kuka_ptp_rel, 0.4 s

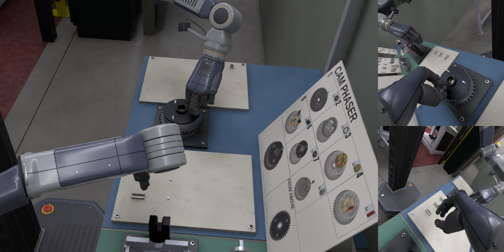R joints 67 68 -92 90 105 -87 -89, 388 -238 114, 1 0 -100, -34 94 0, 10, tips 15 35 125, 23 59 125, 6 60 125, -10 40 66, -21 39 60. L joints 26 62 -80 63 97 -79 -82, 486 55 69, 0 1 -100, 38 92 1, 2, tips 16 -39 124, 23 -54 125, 7 -57 126, -10 -41 57, -21 -40 52. Torso joints 705. Base. Camera 487 -793 802, -1 73 -69, 100 6 4

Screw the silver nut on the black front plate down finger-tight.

R: PTP_REL {A1 0.14, A2 0.02, A3 0.00, A4 0.21, A5 0.00, A6 0.00, A7 0.07}
R: GRIP(10.5)
L: PTP_REL {A1 -20.28, A2 7.54, A3 -2.35, A4 -24.32, A5 1.41, A6 -22.31, A7 -45.12}
L: GRIP(0.0)
L: SET_ring({ring_x 0.3, ring_y -1.8, ring_z -0.8})
L: SET_little({little_x -0.5, little_y -1.0, little_z -0.8})
